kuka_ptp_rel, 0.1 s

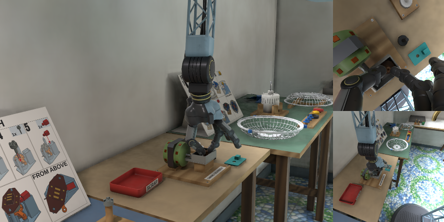R joints 31 74 10 115 -127 27 -131, 509 -229 82, 3 -24 -97, -62 -76 17, 8, tips 0 -17 175, 30 100 174, 0 14 178, -30 100 174. Torso joints 869. Camera -22 808 480, 54 -81 -23, -84 -55 -2

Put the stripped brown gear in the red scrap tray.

PTP_REL {A1 -0.05, A2 -0.12, A3 -0.04, A4 0.04, A5 0.10, A6 -0.08, A7 -0.05}
GRIP(0.0)
SET_index({index_x 0.0, index_y -1.1, index_z 0.6})
SET_ring({ring_x 0.0, ring_y -1.7, ring_z 0.0})
